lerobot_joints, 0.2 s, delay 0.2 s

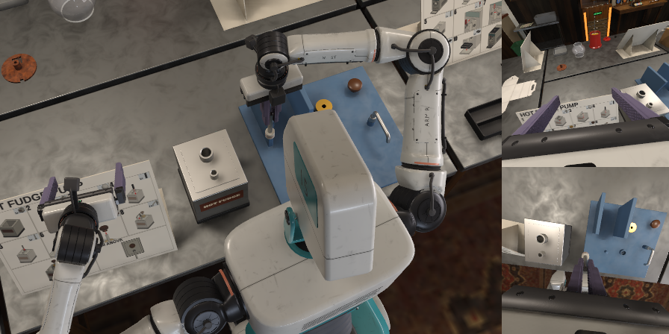R joints 126 25 -103 97 -58 90 -108, 413 -86 302, -1 -1 -100, -7 -100 1, 11. L joints 140 100 -94 136 -86 81 -152, 404 352 387, 78 -16 -61, -20 -98 0, 128. Torso joints 353. Base. Camera -189 240 1460, 39 -18 -90, -42 -91 -1
{"right_j1.pos": 126.0, "right_j2.pos": 25.4, "right_j3.pos": -103.3, "right_j4.pos": 97.3, "right_j5.pos": -57.6, "right_j6.pos": 89.9, "right_j7.pos": -107.8, "right_grip.pos": 9, "left_j1.pos": 140.4, "left_j2.pos": 100.4, "left_j3.pos": -94.3, "left_j4.pos": 135.7, "left_j5.pos": -86.5, "left_j6.pos": 80.7, "left_j7.pos": -152.4, "left_grip.pos": 100, "t1.pos": 352.8, "forward.pos": 0.0, "left.pos": 0.0, "turn_left.pos": 0.0}

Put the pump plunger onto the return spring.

{"right_j1.pos": 124.1, "right_j2.pos": 11.7, "right_j3.pos": -102.0, "right_j4.pos": 84.3, "right_j5.pos": -56.4, "right_j6.pos": 89.7, "right_j7.pos": -106.8, "right_grip.pos": 0, "left_j1.pos": 140.3, "left_j2.pos": 100.6, "left_j3.pos": -94.4, "left_j4.pos": 135.8, "left_j5.pos": -86.6, "left_j6.pos": 80.4, "left_j7.pos": -152.6, "left_grip.pos": 100, "t1.pos": 353.9, "forward.pos": 0.1, "left.pos": 0.0, "turn_left.pos": 0.0}
